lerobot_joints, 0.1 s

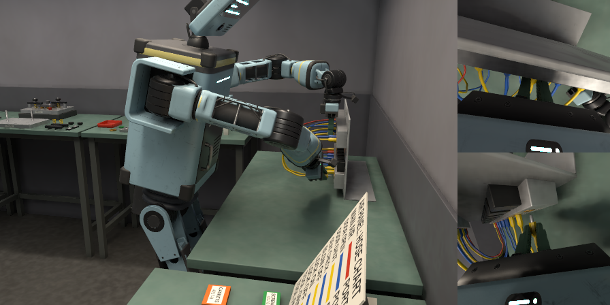R joints 87 -5 -113 78 -151 25 -44, 446 226 74, 35 71 -61, 1 -66 -75, 12. L joints 111 57 -104 101 -86 84 -137, 463 332 215, 0 1 -100, 0 -100 -1, 12. Torso joints 503. Base. Camera 449 -1335 577, -22 94 -26, 97 23 -1
{"right_j1.pos": 86.9, "right_j2.pos": -4.6, "right_j3.pos": -113.4, "right_j4.pos": 78.1, "right_j5.pos": -151.0, "right_j6.pos": 24.7, "right_j7.pos": -44.1, "right_grip.pos": 11, "left_j1.pos": 111.3, "left_j2.pos": 57.2, "left_j3.pos": -104.0, "left_j4.pos": 101.0, "left_j5.pos": -85.8, "left_j6.pos": 84.2, "left_j7.pos": -137.3, "left_grip.pos": 11, "t1.pos": 503.0, "forward.pos": 0.0, "left.pos": 0.0, "turn_left.pos": 0.0}

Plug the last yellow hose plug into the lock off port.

{"right_j1.pos": 87.7, "right_j2.pos": -5.2, "right_j3.pos": -114.5, "right_j4.pos": 75.5, "right_j5.pos": -148.7, "right_j6.pos": 22.2, "right_j7.pos": -45.1, "right_grip.pos": 0, "left_j1.pos": 111.3, "left_j2.pos": 57.2, "left_j3.pos": -104.0, "left_j4.pos": 100.9, "left_j5.pos": -86.0, "left_j6.pos": 84.0, "left_j7.pos": -137.4, "left_grip.pos": 0, "t1.pos": 503.1, "forward.pos": 0.1, "left.pos": 0.2, "turn_left.pos": 0.0}
